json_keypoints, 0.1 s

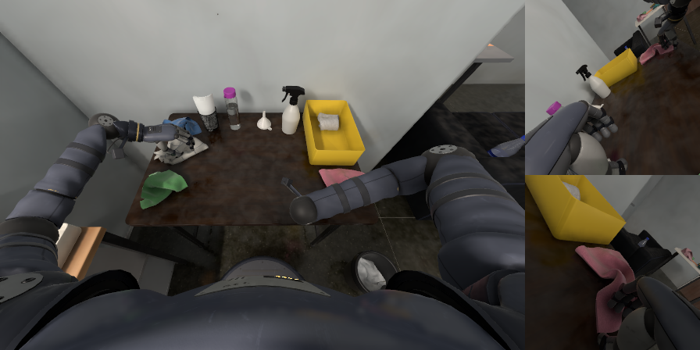R 368 -212 703, 9 -14 -99, 52 -84 17, 39, tips 15 20 124, 21 74 126, 4 74 126, -12 73 122, -28 75 110. L 545 291 803, 11 -30 -95, -33 89 -32, 40, tips 15 -19 124, 21 -75 126, 4 -75 126, -13 -75 121, -27 -77 109. Base. Head 0 57. Camera 119 0 1301, 54 0 -84, 0 -100 0
{"right": {"points": [357.6, -194.5, 821.7, 352.8, -186.9, 698.5, 383.7, -236.2, 708.3], "thumb": [14.7, 19.9, 124.2], "index": [20.8, 73.6, 125.5], "middle": [3.9, 74.1, 125.8], "ring": [-12.4, 73.5, 122.1], "little": [-27.8, 75.5, 109.5]}, "left": {"points": [532.0, 326.5, 916.7, 534.8, 317.6, 793.3, 554.5, 263.8, 812.4], "thumb": [14.5, -19.3, 124.2], "index": [21.0, -74.6, 125.6], "middle": [3.7, -74.7, 125.5], "ring": [-12.7, -74.8, 121.5], "little": [-27.4, -76.7, 109.0]}, "base": [0.0, 0.0, 0.000], "head": [0.002, 1.001]}

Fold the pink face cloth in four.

{"right": {"points": [357.7, -194.0, 820.5, 357.4, -193.9, 698.7, 379.4, -229.1, 705.9], "thumb": [15.7, 33.9, 122.2], "index": [20.8, 66.6, 124.5], "middle": [3.9, 69.1, 124.8], "ring": [-12.5, 67.7, 122.1], "little": [-27.7, 69.8, 109.5]}, "left": {"points": [532.7, 326.3, 916.6, 535.5, 317.4, 793.2, 555.1, 263.5, 812.3], "thumb": [14.6, -19.4, 124.4], "index": [20.9, -74.2, 125.6], "middle": [3.7, -74.2, 125.5], "ring": [-12.6, -74.6, 121.5], "little": [-27.1, -76.6, 109.0]}}
